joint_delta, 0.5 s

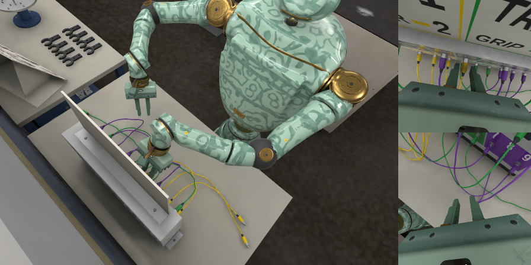R joints 39 66 -43 120 98 -85 18, 423 -269 165, 26 32 -91, 78 -63 0, 24. L joints 74 -6 -72 62 72 -104 95, 580 -60 184, 43 1 -90, 1 -100 -1, 25. Torso joints 424. Base. Camera 715 209 982, -41 -28 -87, -69 72 9

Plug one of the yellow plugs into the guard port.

R500499500500499500501500 L493594487732621316748500 B500500500
